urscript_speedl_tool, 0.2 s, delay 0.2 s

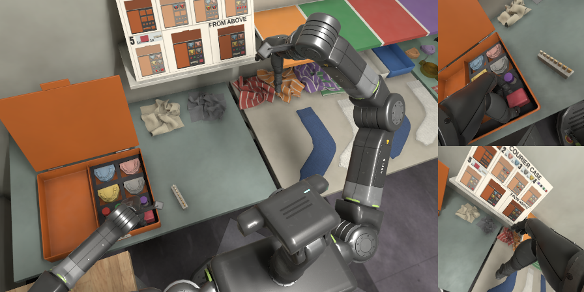R 172 595 589, 0 100 0, -34 0 94, 96, tips 15 -12 123, 21 106 124, 4 106 125, -13 107 122, -28 104 102. L -191 1062 338, 19 97 -13, 34 -19 -92, 18, tips 16 -24 124, 16 -69 125, 7 -45 63, -10 -43 56, -22 -41 51. Base. Camera 1901, 6 86 51, 100 -7 0

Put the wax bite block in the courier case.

speedl(in_tool([0.000, 0.000, 0.000, 0.00, 0.00, 0.00]), a=5) # right
rq_move(0) # right
set_thumb([0.000, 0.000, 0.000]) # right
set_index([0.000, 0.000, 0.000]) # right
set_middle([0.000, 0.000, 0.000]) # right
set_ring([0.000, 0.000, 0.000]) # right
set_little([0.000, 0.000, 0.000]) # right
speedl(in_tool([0.000, 0.000, 0.000, 0.00, 0.00, 0.00]), a=5) # left
rq_move(195) # left
set_thumb([-0.001, 0.011, 0.001]) # left
set_index([-0.002, -0.012, 0.001]) # left
set_middle([0.000, 0.000, 0.000]) # left
set_ring([0.000, 0.000, 0.000]) # left
set_little([0.000, 0.000, 0.000]) # left
set_base([0.000, 0.000, 0.00])
